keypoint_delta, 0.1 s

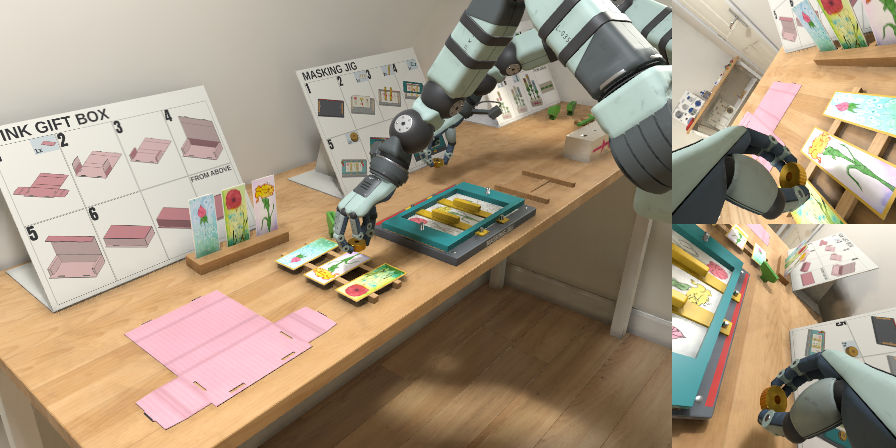R 229 462 1316, 0 100 0, -97 0 -24, 22, tips 13 21 104, 20 56 105, 5 55 105, -8 35 47. L 31 457 895, 0 100 0, 83 0 56, 22, tips 13 -21 104, 20 -55 105, 5 -56 104, -8 -37 47. Base. Camera 531, 0 43 90, 100 0 0

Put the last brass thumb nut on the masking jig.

R500499499486500497515500503t502518495i499489497m500492496r500501499 L501500502488499492513499508t501483495i499509498m500508497r500500500 B500500500
